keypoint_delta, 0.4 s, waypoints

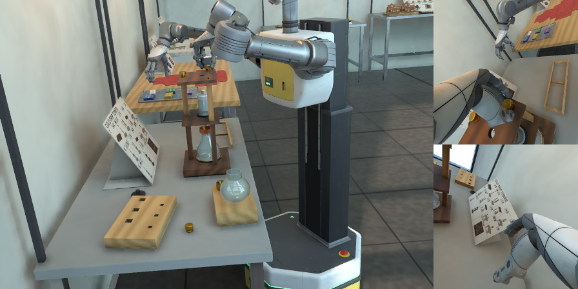R -303 411 2056, 0 100 0, -65 0 -76, 89, tips 10 -1 133, 26 104 135, 7 104 135, -11 44 71. L -61 318 1762, 1 100 -1, 80 -1 -60, 28, tips 15 -28 134, 25 -73 136, 7 -72 135, -11 -45 64. Base. Camera 727, -3 35 94, 100 7 0

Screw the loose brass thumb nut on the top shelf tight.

R500500500503500504497500497t500500500i500500500m500500500r500500500 L501499501511501541485500462t500500500i500499500m500499500r500502506 B500500500
